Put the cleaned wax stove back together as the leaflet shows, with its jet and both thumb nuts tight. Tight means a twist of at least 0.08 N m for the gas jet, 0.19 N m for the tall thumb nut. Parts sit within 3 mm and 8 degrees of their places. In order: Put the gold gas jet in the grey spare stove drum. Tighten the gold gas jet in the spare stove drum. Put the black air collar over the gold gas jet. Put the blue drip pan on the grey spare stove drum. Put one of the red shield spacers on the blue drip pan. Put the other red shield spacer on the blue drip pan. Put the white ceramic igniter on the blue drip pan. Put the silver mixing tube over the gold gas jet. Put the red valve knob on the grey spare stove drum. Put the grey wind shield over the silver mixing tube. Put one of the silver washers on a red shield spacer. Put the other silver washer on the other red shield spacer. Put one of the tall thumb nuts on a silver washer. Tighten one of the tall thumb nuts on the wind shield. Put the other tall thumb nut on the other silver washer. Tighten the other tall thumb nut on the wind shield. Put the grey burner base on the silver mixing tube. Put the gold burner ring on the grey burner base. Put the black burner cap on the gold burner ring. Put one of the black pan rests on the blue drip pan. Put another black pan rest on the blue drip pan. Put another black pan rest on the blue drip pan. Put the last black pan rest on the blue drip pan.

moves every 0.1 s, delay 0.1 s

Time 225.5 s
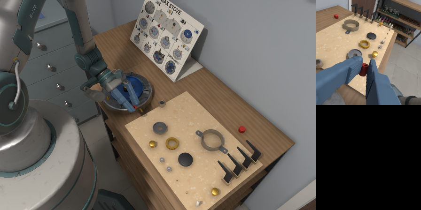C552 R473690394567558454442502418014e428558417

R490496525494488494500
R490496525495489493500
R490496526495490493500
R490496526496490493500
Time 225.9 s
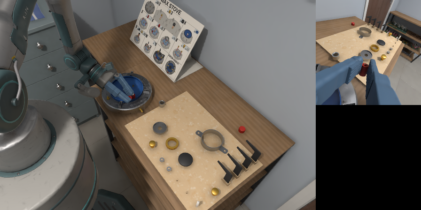C552 R468689406579547462457499410014e416564420

R489496525496491493500
R489496525497492493500
R489496526497492493500
R489496525497493493500
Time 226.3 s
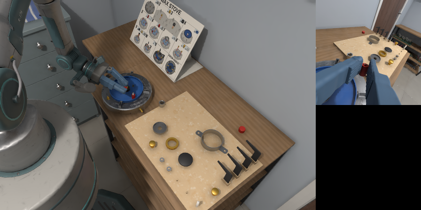C552 R464688417588537470468498405014e407570422

R489495525498493493500
R490495525499494493500
R489495525499495493500
R489496524499496493500
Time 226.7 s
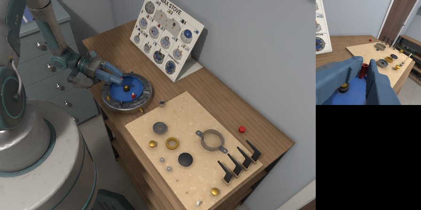C552 R459686429593527476476498403014e400576423

R489498523499496492500
R490500521499496492500
R492503519499497493500
R495506517499498493500
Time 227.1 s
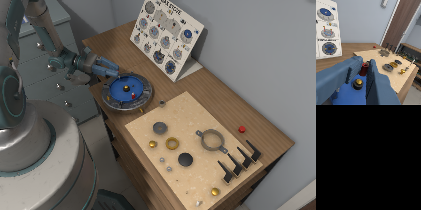C552 R454687439597516480480499402014e396586423

R497509515499499492500
R497510513499499493500
R497511511499499494500
R498510509499499494500
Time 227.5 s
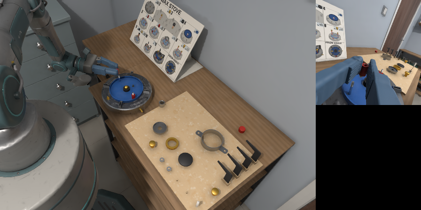C552 R453691445598505480481499402014e395600423

R499508507500500495500
R500505504500500497500
R500502502
hold
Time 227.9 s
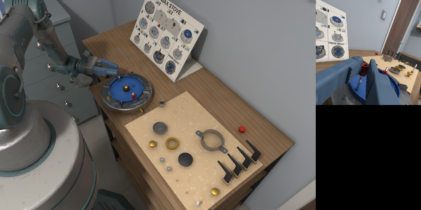C552 R453694448598500480480500402014e395608422

hold
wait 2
R500499498501500499500
R501499497
R502498497
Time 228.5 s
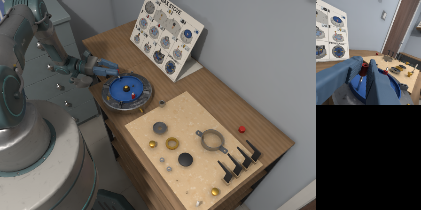C552 R453695448598500481481500402014e395608422

hold
hold
hold
hold
hold
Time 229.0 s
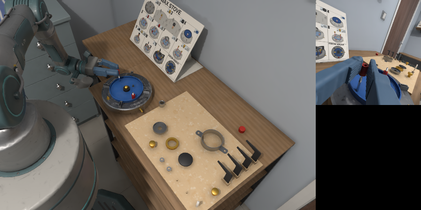C552 R453694448598500481481500402014e395608422

R501500498500500501500
R501501498
R501502498
R501502498
R501502498
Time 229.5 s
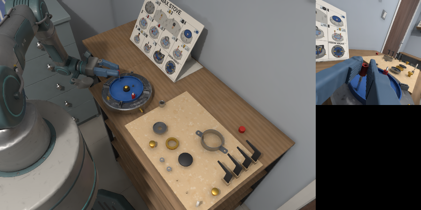C552 R453696447598500480480500402014e396609422

R500502498
R500503499
R500503499
R500503499
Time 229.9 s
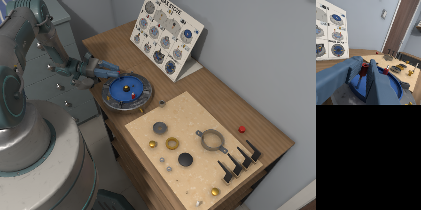C552 R454697447598500480480500402014e396610422

R500503499
R500503499
R500502498
R500501498
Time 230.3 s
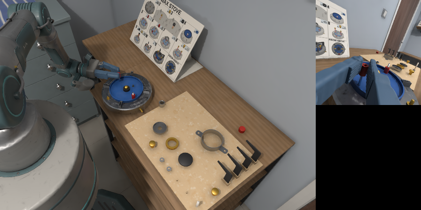C552 R454699447598500480480500402014e396612421

hold
hold
hold
R500500499
R500501499
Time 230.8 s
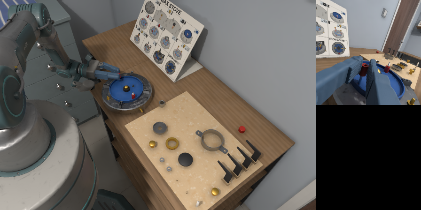C552 R454700447598500481481500402014e396613421

R500502498
R500503498
R500504499
R500503499
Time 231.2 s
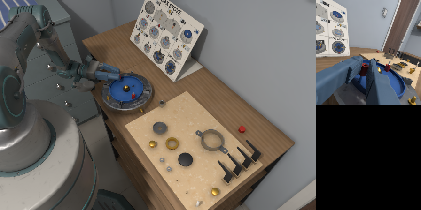C552 R454701447598500480480500402014e396615421

R500502498
R500501498
hold
hold
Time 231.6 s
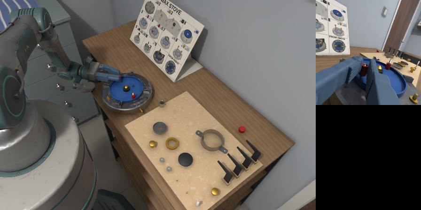C552 R454703447598500481481500402014e396616420

hold
R500498499500500500514
R500498499500500500507
hold
R500499498
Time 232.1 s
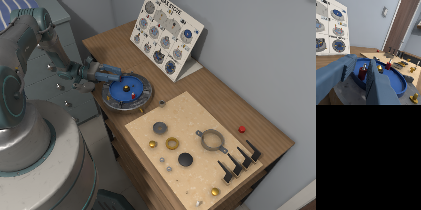C552 R454703447598500481481500402021e396616420

hold
R500499497
hold
R500498498
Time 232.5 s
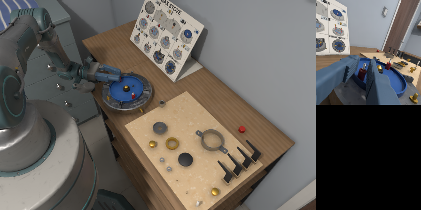C552 R454703447598500481481500402021e396616420

hold
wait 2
R499497499
R497496499
R494493500
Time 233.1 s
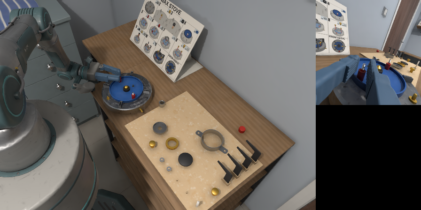C552 R453702447598500481481500402021e395615421

R492490500
R492487499499500502500
R494484497498500504500
R500479494498501507500
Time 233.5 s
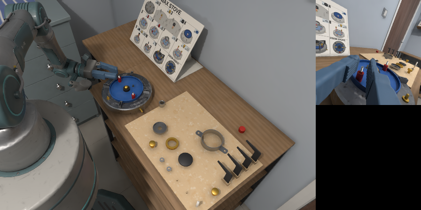C552 R450697447598503481481498402021e393609421

R506476491498502510500
R512476486498505513500
R516479481499507515500
R519485478500509515500
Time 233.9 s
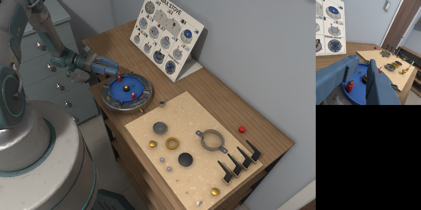C552 R454688442595520475477491403021e397587423

R521492476500511514500
R522497475499512513500
R522499475500513513500
R521500475501514513500
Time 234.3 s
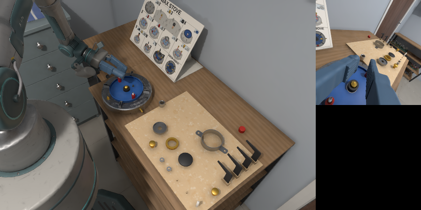C552 R464687432584538460463485408021e410574423

R521500475502514513500
R521499476504514513500
R521497476505514512500
R521497475505514511500
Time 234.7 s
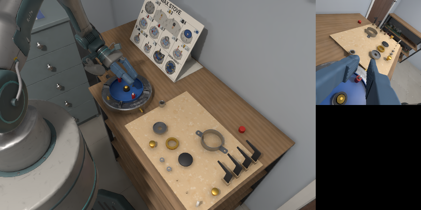C552 R473687422565554447449480416021e425564419

R521498475506514511496
R521499476507514511500
R520500478508514510500
R520500478508514509500
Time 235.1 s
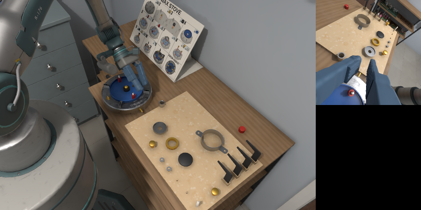C552 R482687412544569442435479427017e441556413

R520499478509514509500
R521499477510514508500
R521499476510514507500
R521499476510514506500
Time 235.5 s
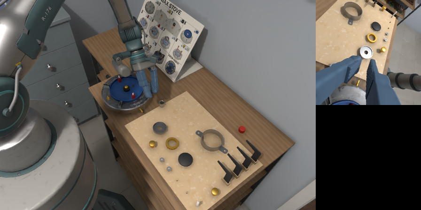C552 R491687403523581445424480439017e457549403

R520499476511514505500
R519499474511514505500
R518500471510514505500
R517502466509515504500
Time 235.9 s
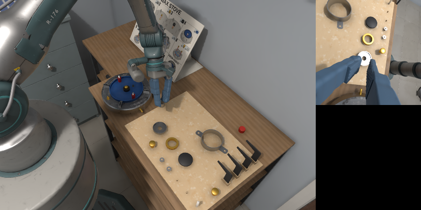C552 R500688392505589456414482453017e470544390

R516504461509515504500
R514504457509515503500
R512505455508516503500
R511505455508517502500
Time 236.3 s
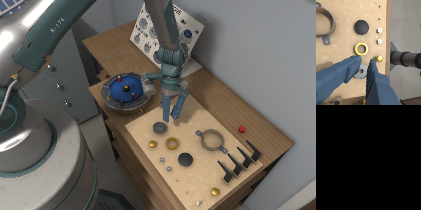C552 R507690374491594468406482472017e483541374

R512506456508517500500
R512506456508516498500
R512506456508516498500
R512506454507517497500
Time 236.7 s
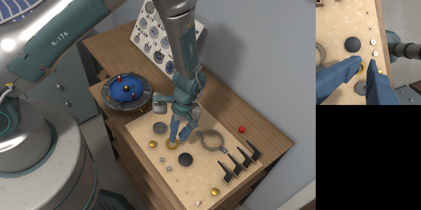C552 R512693355486598484401485494017e493540354

R512506453506517496500
R512507455505516494500
R513507457505515493500
R513507457504515493500
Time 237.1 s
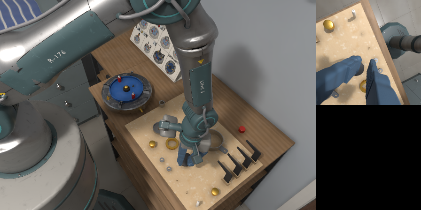C552 R519697335490599496402491518017e498541334

R514507456503514493500
R513507461501511494500
R512508468500508495500
R510509477500505497500
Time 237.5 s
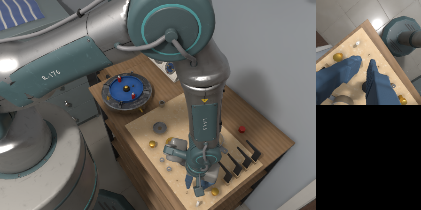C552 R525701318498600500406498534017e501544319

R508511482500502498500
R506511486
R504510490
R502507494
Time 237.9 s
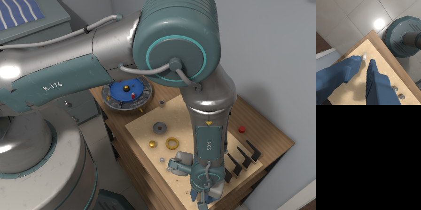C552 R528706312500600500407499536017e503549314

R500504496
hold
hold
hold
hold
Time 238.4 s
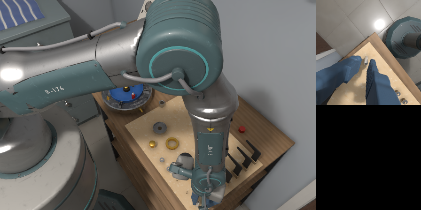C552 R529707311500600500407500536017e504551313

hold
R498498501
hold
R498499501
hold
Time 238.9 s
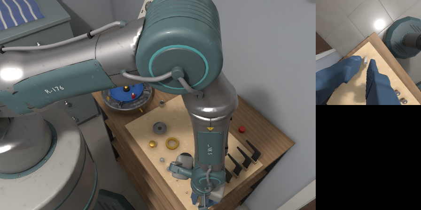C552 R528707311500600500407500536017e504550314

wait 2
R499500501
R499502501
R499503500
R499504500
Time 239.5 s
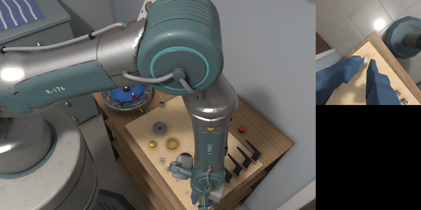C552 R528708312500600500407500536017e504552314

R499504500
R499505500
R499506500500501499500
R499507500
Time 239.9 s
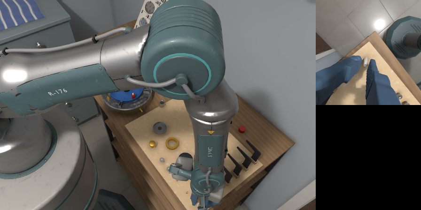C552 R528711312500600500407500536017e505554314

R499507500
R499506500
R499505500
R499503500
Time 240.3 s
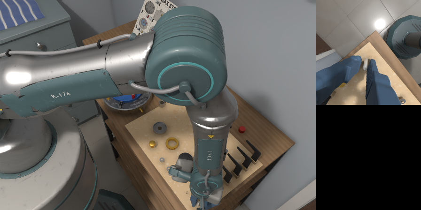C552 R529715312500600500407500537017e506557313

R499501500
hold
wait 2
R499499500500500500496
hold
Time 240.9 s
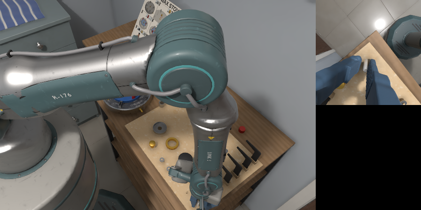C552 R529715312500600500407500537017e507558313

R499498500500500500493
R499498500
hold
R499499500
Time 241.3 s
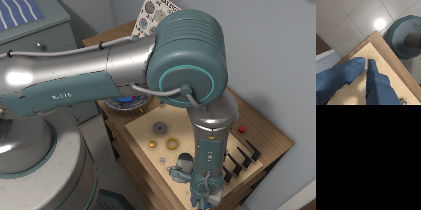C552 R529715311500600500407500537009e507558313

R499499500500500500497
hold
hold
hold
R498499500500500500497
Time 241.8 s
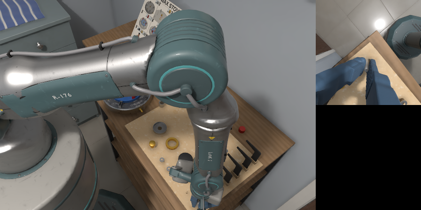C552 R529715311500600500407500537008e507558313

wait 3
R498498500
R498497500
R498495500
R499493500
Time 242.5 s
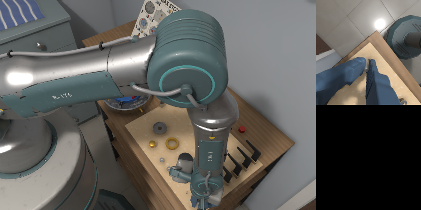C552 R529715311500600500407500537008e506557313

R499490500
R499488500
R498487501
R499485504
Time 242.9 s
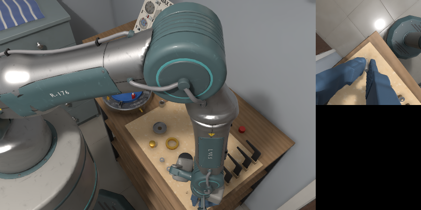C552 R529711311500600500407500537008e505553314

R498484510
R497483517
R494484526500500501500
R492485534500500502500
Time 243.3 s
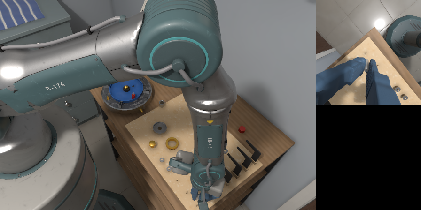C552 R528705317500600500407500537008e503547320

R492487541
R492487545500499501500
R491488548
R491488550500500501500
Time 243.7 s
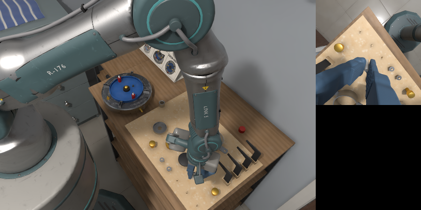C552 R525699335498600499407498536008e499543335

R490489550
R490491549
R490492549501499499500
R490492549
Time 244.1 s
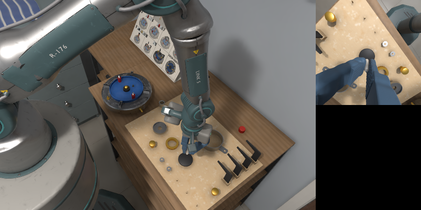C552 R521695357497600499407498536008e494540351

R488493548501500499500
R486494547
R482495545
R477495544
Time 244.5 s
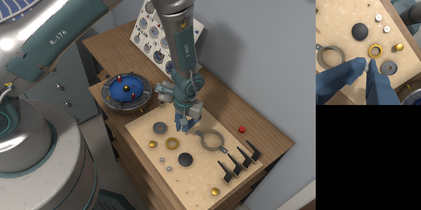C552 R516693377499600499407499536008e487539365

R472497542500500501500
R469499541500499501500
R468500540500499501500
R467500540
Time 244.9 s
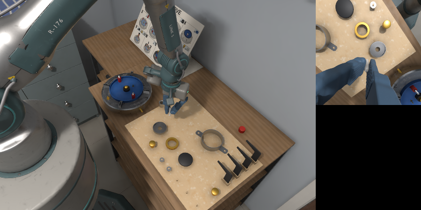C552 R504693396498600498406499535008e478539378

R467501539
R468501538
R469501538
R469501539
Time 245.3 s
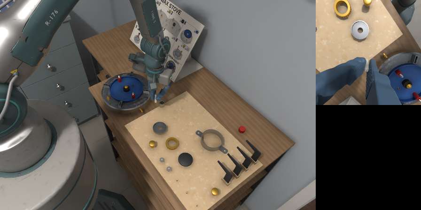C552 R490693413498600498406499535008e467540390

R470500539501500500500
R472499538
R474501534502500500500
R476503529502501500500
